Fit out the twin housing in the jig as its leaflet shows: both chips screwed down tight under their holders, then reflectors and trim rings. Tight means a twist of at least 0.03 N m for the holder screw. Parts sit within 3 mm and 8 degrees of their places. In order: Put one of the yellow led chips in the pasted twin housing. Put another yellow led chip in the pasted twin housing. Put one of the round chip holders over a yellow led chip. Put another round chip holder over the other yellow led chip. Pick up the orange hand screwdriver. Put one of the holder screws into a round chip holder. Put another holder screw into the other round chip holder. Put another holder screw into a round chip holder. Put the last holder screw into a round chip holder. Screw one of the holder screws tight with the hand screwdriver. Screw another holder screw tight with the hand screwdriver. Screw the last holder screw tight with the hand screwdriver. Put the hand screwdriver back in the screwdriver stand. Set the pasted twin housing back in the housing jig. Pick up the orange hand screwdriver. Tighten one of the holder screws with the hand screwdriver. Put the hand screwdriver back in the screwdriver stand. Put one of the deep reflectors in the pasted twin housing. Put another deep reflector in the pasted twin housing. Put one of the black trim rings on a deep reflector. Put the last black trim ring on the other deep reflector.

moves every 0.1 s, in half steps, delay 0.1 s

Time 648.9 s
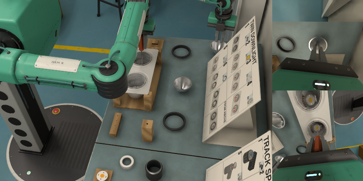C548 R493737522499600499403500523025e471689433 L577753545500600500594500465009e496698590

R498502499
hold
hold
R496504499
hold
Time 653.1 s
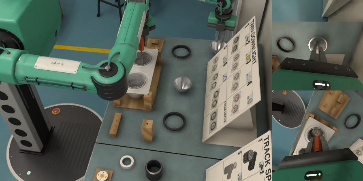C548 R493736523498600502588501547025e471690432 L577753545500600500594500465009e496698590

R496494499
R496494499
hold
R498496499
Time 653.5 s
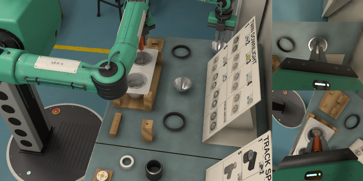C548 R493736523499600502588501548025e471689432 L578753545500600500594500465009e496698590

hold
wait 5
R496498499501494498500
R496498499501464498500
R498498499500432500500
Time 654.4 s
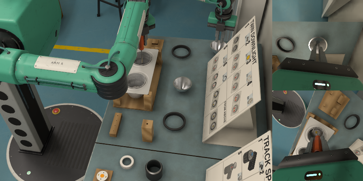C548 R493735523499600502587500549025e471689432 L578753545500600500594500465009e496698590

R499498497500416500500
R498498499500414500500
R496498499501414498500
R496498499501414498500
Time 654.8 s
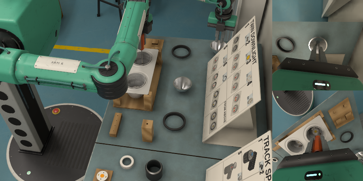C548 R493735523498600501548500588025e471689433 L578753545500600500594500465009e496698590

R498498499500412500500
R498498499500412500500
R499498497502412501500
R498498495503414499500
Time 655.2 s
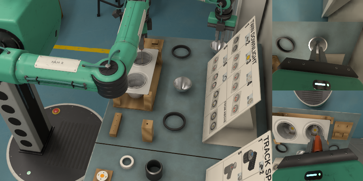C548 R493736523498600500485500599025e471689433 L578753545500600500594500465009e496698590

R496498499501414498500
R496498499501412498500
R498498499500412500500
R498498499500414500500
